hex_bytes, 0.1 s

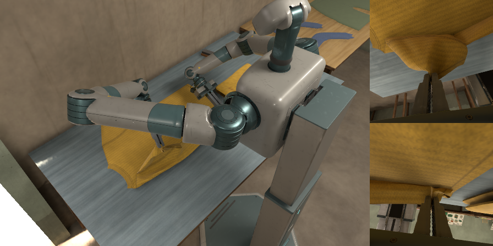R 167 1142 1166, 62 47 -63, 71 0 70, 5. L -137 1011 826, 31 82 -48, 84 -1 54, 4. Base. Camera 1185, -2 73 68, 100 3 0

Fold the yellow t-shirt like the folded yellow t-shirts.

800800800800800800FFF7EA80980E7EF7FF7E9F35800800800
